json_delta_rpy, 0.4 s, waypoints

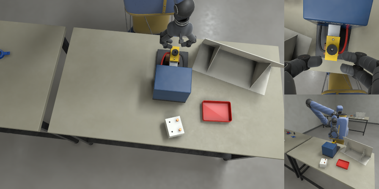R 542 74 219, 3 2 -100, -10 -99 -2, 40, tips 0 -32 159, 15 31 160, -15 30 160. Base. Camera 1124 -106 1192, -32 0 -95, 3 100 -1

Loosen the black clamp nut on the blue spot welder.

{"arm": {"position": {"x": 4.1, "y": 1.6, "z": -18.4}, "rotation": {"roll": -1.0, "pitch": 1.6, "yaw": -26.2}, "grip": 0.27, "thumb": {"thumb_x": 0.0, "thumb_y": -0.6, "thumb_z": -0.3}, "index": {"index_x": 0.0, "index_y": 0.3, "index_z": 0.1}, "middle": {"middle_x": 0.0, "middle_y": 0.3, "middle_z": 0.1}}, "base": {"forward": 0.0, "left": 0.3, "turn_left": 0.0}}
